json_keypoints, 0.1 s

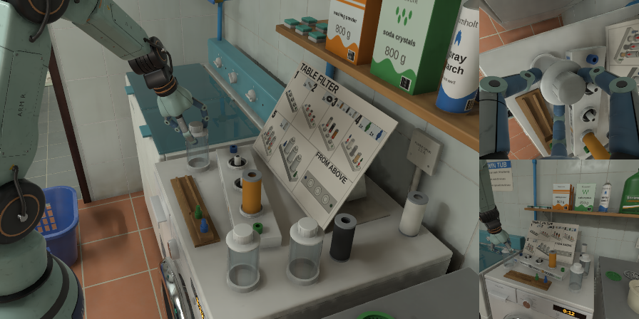R 394 279 117, 40 6 -91, 67 -71 24, 55, tips 0 -34 146, 30 19 146, -31 18 146. Base. Camera 169 -694 659, 29 79 -54, 94 -35 0
{"arm": {"points": [346.1, 271.7, 226.4, 369.2, 305.4, 107.6, 418.8, 252.8, 125.7], "thumb": [0.0, -34.0, 146.1], "index": [30.2, 18.6, 146.3], "middle": [-31.4, 18.4, 146.4]}, "base": [0.0, 0.0, 0.000]}

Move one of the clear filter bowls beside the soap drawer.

{"arm": {"points": [346.1, 271.6, 225.6, 367.2, 307.4, 106.0, 421.0, 250.4, 125.7], "thumb": [0.0, -38.0, 146.1], "index": [34.2, 20.6, 146.3], "middle": [-34.4, 20.4, 146.4]}, "base": [-0.1, 0.3, 0.000]}
